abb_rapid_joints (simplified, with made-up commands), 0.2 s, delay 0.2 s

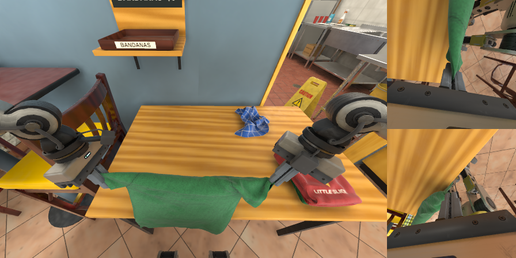R joints 89 79 -93 136 -76 79 -83, 268 -220 190, -15 28 -95, -68 -73 -11, 2. L joints -32 120 15 136 -69 54 -43, 269 239 171, -14 -21 -97, -99 1 14, 4. Torso joints 450. Base. Head 0 45. Camera 121 0 525, 71 0 -71, 0 -100 0
T_ROB_R: MoveAbsJ [88.7,78.7,-92.6,135.9,-76.2,78.6,-82.7], v10, fine, tool0;
T_ROB_R: g_MoveTo 2.2;
T_ROB_L: MoveAbsJ [-32.3,119.8,15.5,135.7,-68.7,53.9,-42.5], v10, fine, tool0;
T_ROB_L: g_MoveTo 3.7;
Set_torso [450.0];
Set_base [0.0,0.0,0.0];
Set_head [0.0,45.0];

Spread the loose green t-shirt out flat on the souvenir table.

T_ROB_R: MoveAbsJ [86.0,73.4,-93.1,131.1,-86.8,74.7,-83.8], v200, fine, tool0;
T_ROB_R: g_MoveTo 4.0;
T_ROB_L: MoveAbsJ [-41.1,129.1,19.3,130.9,-79.1,44.2,-34.0], v200, fine, tool0;
T_ROB_L: g_MoveTo 6.0;
